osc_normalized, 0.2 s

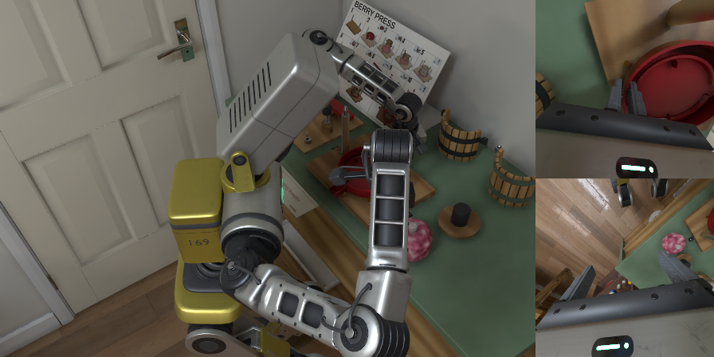R 301 -160 371, 0 0 -100, 0 100 0, 110. L 434 323 48, 0 0 -100, -99 -15 0, 12. Base. Camera 166 -804 1198, -7 69 -72, 100 1 -9

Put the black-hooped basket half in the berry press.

[0.000, 0.000, 0.000, 0.000, 0.000, 0.000, -1.00, 0.043, 0.025, 0.159, 0.001, 0.003, 0.027, 0.49, 0.000, 0.000, 0.000]
